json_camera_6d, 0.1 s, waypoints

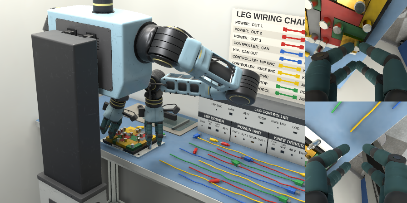R 3 135 1531, -1 93 37, 12 37 -92, 20, tips 19 -18 131, 19 18 131, -19 18 131, -19 -18 131. L -173 122 1691, -28 82 50, -33 40 -85, 5, tips 19 11 130, 19 -10 131, -19 -5 129, -19 5 129. Base. Camera 787, 1 -93 -37
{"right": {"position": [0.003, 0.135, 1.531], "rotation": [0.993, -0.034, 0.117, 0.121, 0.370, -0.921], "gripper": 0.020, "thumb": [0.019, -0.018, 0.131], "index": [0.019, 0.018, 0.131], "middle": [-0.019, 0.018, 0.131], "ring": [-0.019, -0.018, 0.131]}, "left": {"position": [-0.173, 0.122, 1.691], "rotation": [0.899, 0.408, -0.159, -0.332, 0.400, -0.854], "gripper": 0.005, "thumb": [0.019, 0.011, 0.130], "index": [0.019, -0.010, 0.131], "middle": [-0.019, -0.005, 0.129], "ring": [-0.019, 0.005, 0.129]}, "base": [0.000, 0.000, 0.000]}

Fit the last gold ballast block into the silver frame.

{"right": {"position": [0.002, 0.135, 1.531], "rotation": [0.993, -0.028, 0.116, 0.119, 0.370, -0.922], "gripper": 0.020, "thumb": [0.019, -0.018, 0.131], "index": [0.019, 0.018, 0.132], "middle": [-0.019, 0.017, 0.131], "ring": [-0.019, -0.017, 0.131]}, "left": {"position": [-0.173, 0.125, 1.692], "rotation": [0.899, 0.408, -0.159, -0.333, 0.401, -0.853], "gripper": 0.000, "thumb": [0.019, -0.010, 0.119], "index": [0.020, 0.023, 0.108], "middle": [-0.019, 0.023, 0.109], "ring": [-0.019, -0.023, 0.110]}, "base": [0.001, 0.000, 0.000]}
